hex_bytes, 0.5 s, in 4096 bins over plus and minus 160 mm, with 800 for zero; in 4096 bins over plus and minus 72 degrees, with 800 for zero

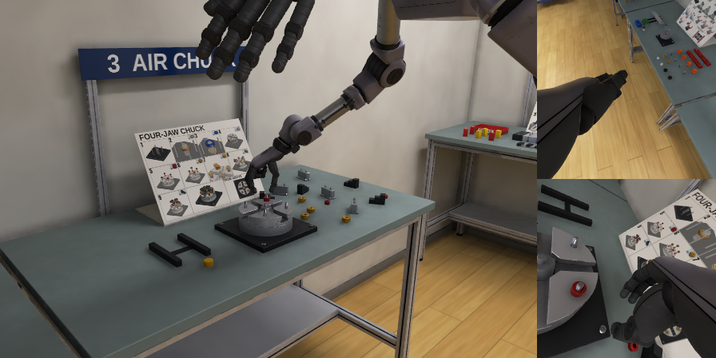R -15 471 1400, 0 100 0, -100 0 -6, 38, tips 15 20 124, 23 73 126, 5 73 125, -11 40 66, -27 38 60. L 8 8 533, -6 87 50, 64 -35 69, 29, tips 55 -104 74, 30 -143 97, 5 -154 102, -20 -144 98, -44 -120 88. Base. Camera 1410, 0 30 95, 100 -1 0

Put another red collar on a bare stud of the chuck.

6EC72E8418088086609A0800800800800800800800800800800800800800800800800800800800800800B24800800800800800800800800800800800800800800800800800800
